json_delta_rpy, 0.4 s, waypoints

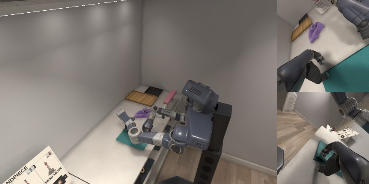R 395 -73 31, -1 30 -95, -2 95 30, 35, tips 15 22 124, 24 72 125, 6 72 125, -10 40 66, -21 39 59. L 593 -73 33, 0 13 -99, -2 99 13, 34, tips 15 -22 124, 24 -72 125, 6 -71 125, -10 -40 66, -22 -39 58. Base. Camera -35 1060 1179, 37 -78 -51, -90 -44 2

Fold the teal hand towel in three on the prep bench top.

{"right": {"position": {"x": -1.8, "y": -10.3, "z": 32.3}, "rotation": {"roll": -7.0, "pitch": -0.2, "yaw": -0.5}, "thumb": {"thumb_x": 0.2, "thumb_y": -0.6, "thumb_z": -0.3}, "index": {"index_x": 0.7, "index_y": -0.1, "index_z": 0.6}, "middle": {"middle_x": -0.1, "middle_y": 0.2, "middle_z": -0.2}, "ring": {"ring_x": 0.0, "ring_y": 0.0, "ring_z": 0.2}, "little": {"little_x": 0.4, "little_y": 0.8, "little_z": -0.5}}, "left": {"position": {"x": -1.3, "y": -10.1, "z": 29.3}, "rotation": {"roll": -2.8, "pitch": -0.1, "yaw": -0.1}, "thumb": {"thumb_x": 0.0, "thumb_y": 0.2, "thumb_z": -0.5}, "index": {"index_x": -0.1, "index_y": -0.3, "index_z": 0.3}, "middle": {"middle_x": 0.1, "middle_y": -0.5, "middle_z": 0.0}, "ring": {"ring_x": -0.3, "ring_y": 0.2, "ring_z": -0.6}, "little": {"little_x": 1.0, "little_y": 0.0, "little_z": 1.2}}, "base": {"forward": -0.1, "left": 0.1, "turn_left": 0.0}}
